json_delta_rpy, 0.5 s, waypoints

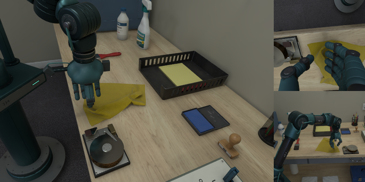R 626 -65 88, 0 0 -100, -66 75 0, 25, tips 0 -23 144, 35 21 147, 12 21 146, -12 21 147, -35 21 146. Camera 897 -433 483, -23 75 -62, 93 36 9

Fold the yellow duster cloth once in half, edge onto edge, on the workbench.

{"arm": {"position": {"x": 17.9, "y": -4.9, "z": -25.1}, "rotation": {"roll": 8.0, "pitch": 4.8, "yaw": -33.1}, "grip": 0.17, "thumb": {"thumb_x": 0.0, "thumb_y": 0.5, "thumb_z": -0.2}, "index": {"index_x": 0.0, "index_y": -2.0, "index_z": 0.0}, "middle": {"middle_x": 0.0, "middle_y": -2.5, "middle_z": 0.0}, "ring": {"ring_x": 0.0, "ring_y": -1.9, "ring_z": 0.0}, "little": {"little_x": 0.0, "little_y": -1.5, "little_z": 0.0}}}
